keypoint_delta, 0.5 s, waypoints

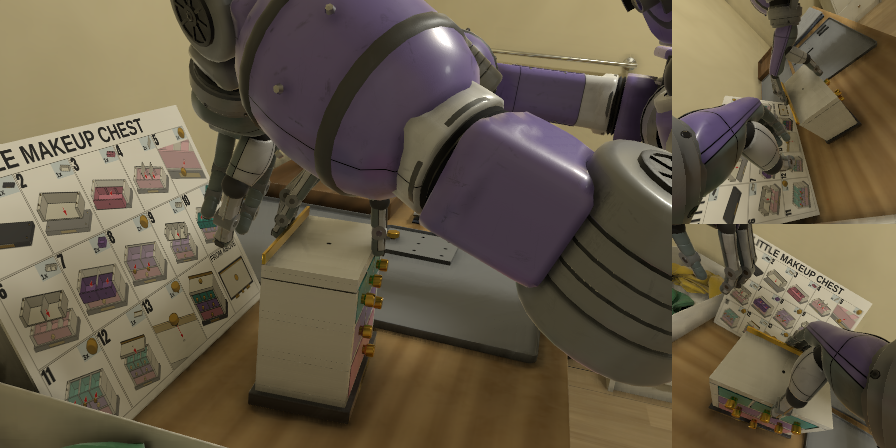R 19 254 704, -6 99 -15, -97 -2 26, 96, tips 5 -3 123, 22 109 123, 3 107 126, -12 108 121. L -76 198 565, -20 98 2, -12 0 -99, 24, tips 15 -27 124, 21 -66 126, 4 -66 126, -13 -66 121. Base. Camera 426, 3 32 95, 100 -9 0

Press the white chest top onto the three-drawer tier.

R500506500488499503515500496t499511501i500499501m500494501r500494502 L500500500t500500500i500500500m500500500r500500500 B500500500
